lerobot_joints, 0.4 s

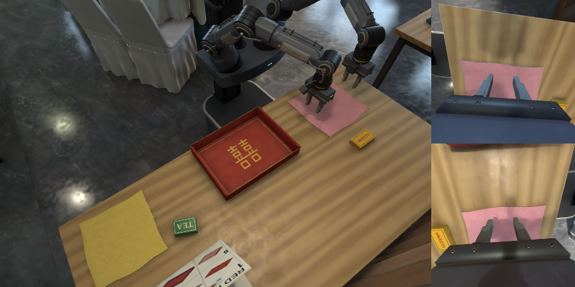R joints -14 52 4 58 -23 78 -67, 600 -90 857, 0 0 -100, -100 -1 0, 45. L joints -3 50 19 60 -35 80 -64, 599 130 858, 0 0 -100, 100 1 0, 44. Torso joints 378. Base. Camera 1004 -778 1706, -49 26 -83, 57 82 -8
{"right_j1.pos": -14.4, "right_j2.pos": 51.9, "right_j3.pos": 3.9, "right_j4.pos": 57.6, "right_j5.pos": -22.8, "right_j6.pos": 77.7, "right_j7.pos": -67.1, "right_grip.pos": 41, "left_j1.pos": -3.3, "left_j2.pos": 50.4, "left_j3.pos": 19.3, "left_j4.pos": 59.9, "left_j5.pos": -34.7, "left_j6.pos": 80.2, "left_j7.pos": -64.1, "left_grip.pos": 40, "t1.pos": 378.4, "forward.pos": 0.0, "left.pos": 0.0, "turn_left.pos": 0.0}

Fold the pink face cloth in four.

{"right_j1.pos": -13.2, "right_j2.pos": 54.2, "right_j3.pos": 3.5, "right_j4.pos": 61.3, "right_j5.pos": -23.4, "right_j6.pos": 71.6, "right_j7.pos": -65.9, "right_grip.pos": 41, "left_j1.pos": -2.2, "left_j2.pos": 52.9, "left_j3.pos": 18.5, "left_j4.pos": 63.8, "left_j5.pos": -35.7, "left_j6.pos": 73.7, "left_j7.pos": -63.0, "left_grip.pos": 40, "t1.pos": 378.4, "forward.pos": 0.0, "left.pos": 0.1, "turn_left.pos": 0.0}
